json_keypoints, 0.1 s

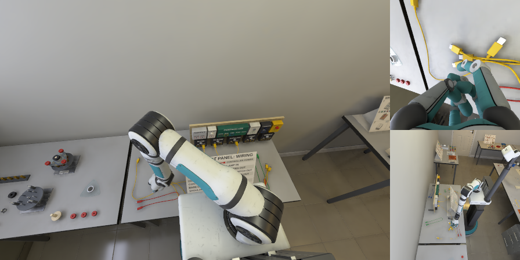R 356 384 871, 23 40 -89, -87 -33 -38, 25, tips 0 32 88, 19 -6 147, -2 -9 125, -12 16 147, 17 5 104. Base. Camera 15 179 1848, 59 -9 -80, -14 -99 0
{"arm": {"points": [328.1, 335.9, 977.8, 375.5, 391.4, 879.9, 336.6, 376.5, 862.9], "thumb": [0.0, 32.1, 88.3], "index": [19.2, -6.2, 146.7], "middle": [-1.5, -9.1, 124.8], "ring": [-11.9, 16.2, 146.7], "little": [17.3, 5.0, 103.8]}, "base": [0.0, 0.0, 0.000]}

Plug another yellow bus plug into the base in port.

{"arm": {"points": [333.6, 335.9, 975.0, 377.1, 396.2, 877.5, 335.6, 376.1, 859.3], "thumb": [0.0, 28.5, 99.8], "index": [18.8, -6.1, 146.7], "middle": [-12.4, -17.0, 106.8], "ring": [-11.5, 16.4, 146.6], "little": [19.7, 6.3, 93.5]}, "base": [-0.1, 0.0, 0.000]}
